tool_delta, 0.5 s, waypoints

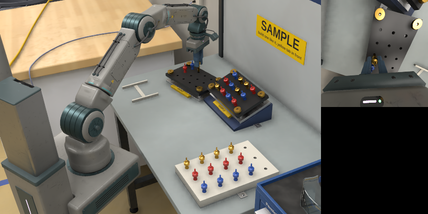R 99 890 1673, 0 100 -1, -60 -1 -80, 18. Base. Camera 1782, -4 55 83, 100 7 0

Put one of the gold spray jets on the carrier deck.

R500500526500500500482 B500500500
